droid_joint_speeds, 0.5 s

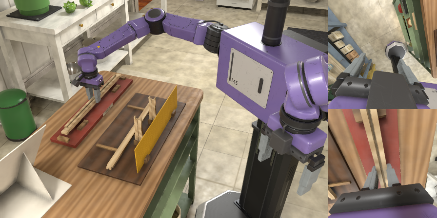R joints 102 69 58 72 76 86 -62, 521 -532 59, 0 0 -100, 62 -79 0, 26. L joints 157 68 53 95 51 151 141, 423 407 403, 0 0 -100, 0 -100 0, 94. Torso joints 816. Base. Camera 854 673 899, -40 -69 -60, -86 51 -2

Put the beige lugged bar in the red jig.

[-0.06, 0.01, 0.01, 0.00, 0.04, -0.07, 0.02, 0.84, 0.00, 0.00, 0.00, 0.00, 0.00, 0.00, 0.00, 0.00, 0.000, 0.000, 0.000, 0.000]
